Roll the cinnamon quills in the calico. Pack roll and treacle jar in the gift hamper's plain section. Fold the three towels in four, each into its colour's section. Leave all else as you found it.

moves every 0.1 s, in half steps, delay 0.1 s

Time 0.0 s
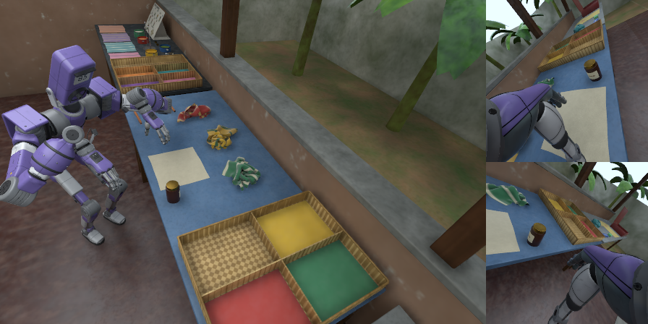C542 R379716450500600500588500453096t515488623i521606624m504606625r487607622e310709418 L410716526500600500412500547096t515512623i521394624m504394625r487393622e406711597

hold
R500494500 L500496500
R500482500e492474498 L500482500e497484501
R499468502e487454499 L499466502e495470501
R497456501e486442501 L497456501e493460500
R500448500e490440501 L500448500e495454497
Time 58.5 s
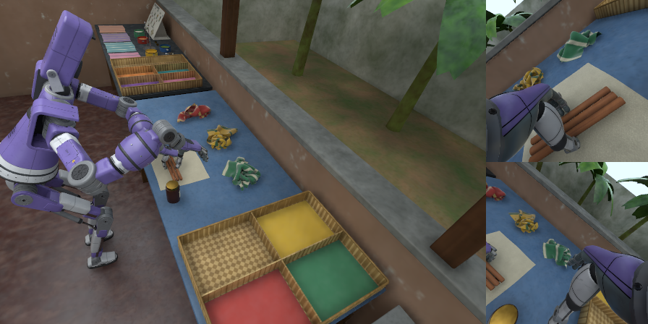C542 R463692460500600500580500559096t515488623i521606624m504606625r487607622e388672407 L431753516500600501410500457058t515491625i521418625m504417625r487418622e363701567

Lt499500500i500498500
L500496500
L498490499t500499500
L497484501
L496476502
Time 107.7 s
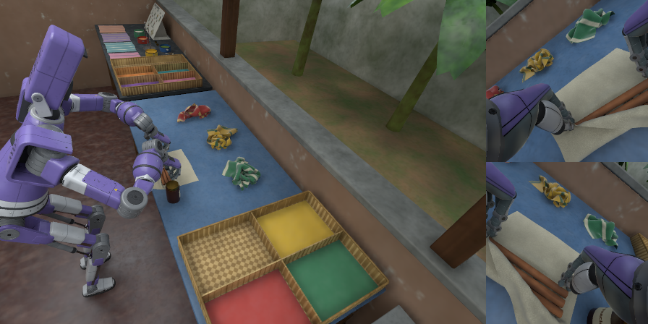C542 R433747493485599493588517544000t515555620i524547624m504548624r487551621e417704409 L413748534485599493412483456000t516458625i522451625m508451628r488453622e337698572

Rt503510495i497490495
Ri497489495
hold
Rt503511494i497489495
Rt503510495
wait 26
R497498498501500498500 L498498499t503469485i497519491m497511493
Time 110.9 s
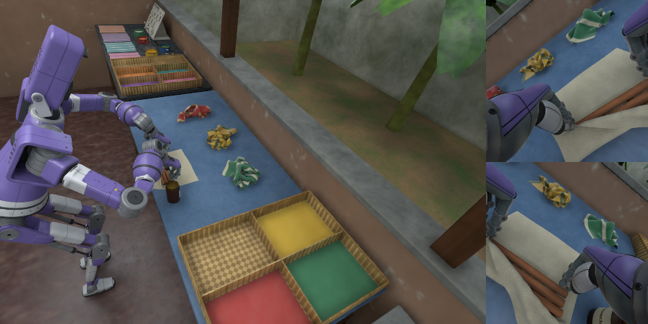C542 R433747493485599493588517544000t514555620i522548625m504548624r487551621e417704409 L413748534485599493412483456000t516458625i522451625m508451628r488453622e337698572

R491494495503500495500t502504498i498492497m500498499r500501500 Lt503472487i497517492
R483488490504500489500t501489502i499502499m500506500r500506501 L497496498502500497500t502475489i497516493m497510494
R479484485506500485500t501486504i499504500m500505501r500503500 L496494495503500495500t502476490i497515493m496510494
R472482484510500483500t501480505i500510501m500508501r500507500 L494494494503500495500t501477490i496514494
R471482483511500481500t501483506i500507502m500506502r500502500 L494494494501500494500t501478491i496513494m498510494e494494506
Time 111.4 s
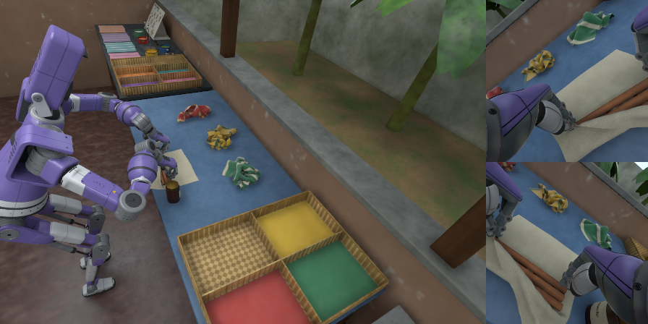C542 R429745490494600497589507545000t514555618i522549624m504550623r487555622e416704406 L413747534487599494411486456000t516459625i523452625m505450627r488453622e337698572

R471486483509500480500t501478506i500512502m500511502r500507500 L494494494502500492500t501479491
R471492483508500479500t501481506i499508502m500507502r500501500 L495494497504500493500i494510495m501503498
R468498484509500480500t501476506i500512502m500509502r500506500 L493494496504500493500i494509496
R468502484509500480500t501480507i499509503m500508503r500499500 L491494495504500493500t500480492
R464506482509500480500t501474507i500514503m500510503r500505500e484514479 L492496493504500493500i497513495
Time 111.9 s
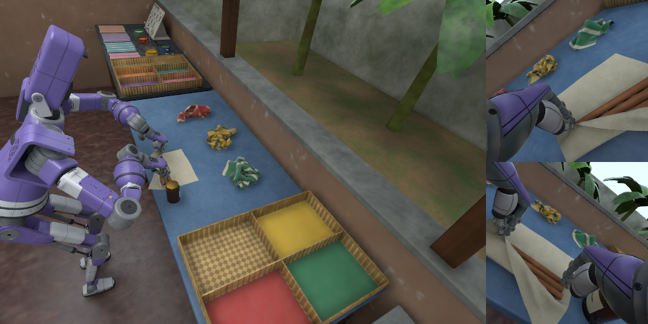C542 R422742486512599506589486544000t514554617i522550622m504551622r487561622e412706399 L411745533494600497411493456000t516457625i522450626m504456624r488453622e335698573

R461510480510500478500t501479507i500511503m500509503r500499500e482516480 L491496492503500490500
R461512480511500477500t501473508i500515503m500510503r500506500 L491496492503500490500m500503499
R460514481511500477500t501478508i500511504r500499500 L490494494505500491500
R462516482513500478500t501473508i500516504m500511503r500505500 L490496494505500491500
R464518482511500477500t501477508i500511504m500510504r500498500 L490496494505500491500
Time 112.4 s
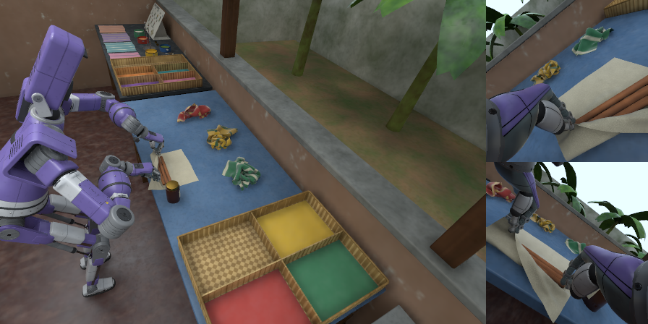C542 R413745481532593516583464542000t514554617i522551622m504552621r487564622e407712394 L409744531502600501410502455000t517458625i524451625m504456624r488453622e333699574

R468518484510500478500t501472508i500516503m500511503r500504500 L490496494504500493500
R475518488509500480500t501477508i500511503m500509504r500497500 L493498496503500495500
R482518492508500482500t501471508i500516503m500515504r500504500 L495498497502500497500
R487518495509500484500t501470508i500517504r500504500e486512496 L497500498501500498500
R493520496509500484500 L498500499501500498500
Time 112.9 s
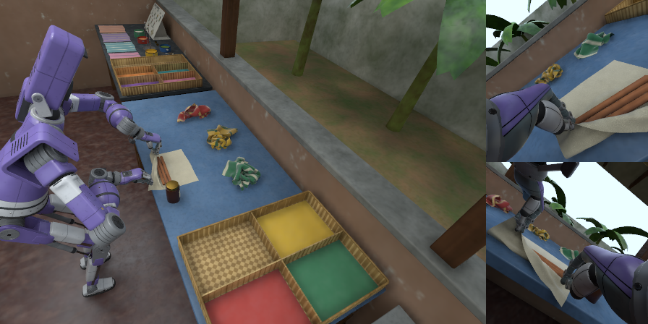C542 R406749478549584525575445538000t513552617i522553622m503557622r487566622e399718389 L407743530507600504411508455000t517458625i524451625m504456624r488453622e331700574

R497522498506500485500i499509501m501506501
R498526499505500487500i499502500
R499526502506500490500
R502522501505500491500
R502516501503500495500
